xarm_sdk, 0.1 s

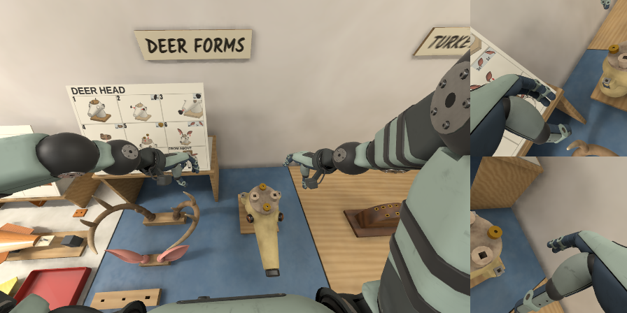R 424 -218 323, 0 0 -100, 94 34 0, 81, tips 13 -11 103, 19 88 105, 5 90 106, -8 34 55. L 411 119 352, -11 -23 -97, -90 43 0, 41, tips 13 -13 105, 20 -66 105, 5 -66 105, -8 -34 55. Base. Head -3 48. Camera 132 -3 750, 66 -4 -75, -5 -100 0
right.set_servo_cartesian([424.0, -218.4, 322.8, -180.0, -0.2, 109.8])
right.set_gripper_position(850)
right.move_thumb(12.9, -11.0, 103.1)
right.move_index(19.5, 87.6, 104.8)
right.move_middle(5.1, 89.8, 105.6)
right.move_ring(-8.1, 33.9, 55.4)
left.set_servo_cartesian([411.0, 118.6, 352.1, -179.9, -15.0, -115.3])
left.set_gripper_position(429)
left.move_thumb(12.6, -12.5, 104.8)
left.move_index(19.6, -65.7, 105.4)
left.move_middle(4.9, -65.8, 105.0)
left.move_ring(-8.3, -34.2, 54.9)
base.move(0.0, 0.0, 0.0)
head.move(-3.1, 48.2)

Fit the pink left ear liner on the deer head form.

right.set_servo_cartesian([424.8, -220.3, 322.2, -180.0, -0.2, 109.8])
right.move_thumb(12.6, -11.1, 103.1)
right.move_index(19.5, 89.3, 104.2)
right.move_middle(5.0, 90.1, 105.6)
right.move_ring(-8.1, 34.0, 55.4)
left.set_servo_cartesian([411.8, 116.7, 352.0, -179.9, -14.9, -115.2])
left.move_thumb(12.1, -12.4, 104.9)
left.move_index(19.4, -66.2, 104.9)
left.move_middle(4.9, -65.6, 105.0)
left.move_ring(-8.4, -34.2, 55.0)
base.move(-2.7, 4.7, 0.2)
